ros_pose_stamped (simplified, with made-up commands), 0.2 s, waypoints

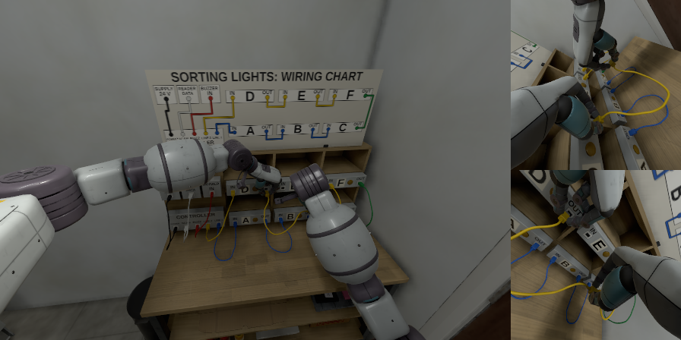R 717 -215 222, 8 -38 -92, 100 -3 9, 3, tips 21 41 153, 24 73 155, 9 56 80. L 799 -50 240, 38 2 -93, -19 98 -5, 2, tips 21 -42 154, 24 -74 155, 9 -56 79. Base. Head 0 29. Camera 156 0 695, 88 0 -48, 0 -100 0
right_pose: {position: {x: 0.7170, y: -0.2146, z: 0.2216}, orientation: {x: 0.710, y: 0.676, z: -0.107, w: 0.168}}
right_gripper: {position: 0.0030}
right_thumb: {thumb_x: 0.0209, thumb_y: 0.0412, thumb_z: 0.1532}
right_index: {index_x: 0.0242, index_y: 0.0732, index_z: 0.1545}
right_middle: {middle_x: 0.0090, middle_y: 0.0560, middle_z: 0.0796}
left_pose: {position: {x: 0.7988, y: -0.0503, z: 0.2403}, orientation: {x: -0.099, y: 0.976, z: -0.008, w: 0.192}}
left_gripper: {position: 0.0023}
left_thumb: {thumb_x: 0.0210, thumb_y: -0.0420, thumb_z: 0.1535}
left_index: {index_x: 0.0239, index_y: -0.0738, index_z: 0.1548}
left_middle: {middle_x: 0.0090, middle_y: -0.0557, middle_z: 0.0790}
base: {forward: 0.0000, left: 0.0000, turn_left: 0.000}
head: {pan: -0.001, tilt: 0.501}

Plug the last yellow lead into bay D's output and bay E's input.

right_pose: {position: {x: 0.7346, y: -0.2118, z: 0.2289}, orientation: {x: 0.714, y: 0.672, z: -0.102, w: 0.168}}
right_gripper: {position: 0.0000}
right_thumb: {thumb_x: 0.0219, thumb_y: 0.0476, thumb_z: 0.1511}
right_index: {index_x: 0.0250, index_y: 0.0678, index_z: 0.1529}
right_middle: {middle_x: 0.0089, middle_y: 0.0555, middle_z: 0.0803}
left_pose: {position: {x: 0.7989, y: -0.0504, z: 0.2401}, orientation: {x: -0.100, y: 0.976, z: -0.008, w: 0.192}}
left_gripper: {position: 0.0000}
left_thumb: {thumb_x: 0.0231, thumb_y: -0.0491, thumb_z: 0.1522}
left_index: {index_x: 0.0248, index_y: -0.0675, index_z: 0.1529}
left_middle: {middle_x: 0.0090, middle_y: -0.0558, middle_z: 0.0792}
base: {forward: -0.0001, left: 0.0000, turn_left: 0.000}
